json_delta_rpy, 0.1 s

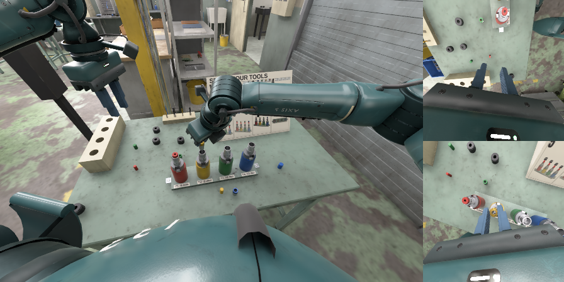R 422 116 985, 26 35 -90, 80 -60 0, 18. L 387 328 1099, 0 0 -100, -100 -5 0, 31. Base. Head 12 46. Camera 108 17 1319, 68 14 -72, 21 -98 0

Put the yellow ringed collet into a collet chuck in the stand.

{"right": {"position": {"x": 0.0, "y": 0.2, "z": -2.1}, "grip": 0.09}}
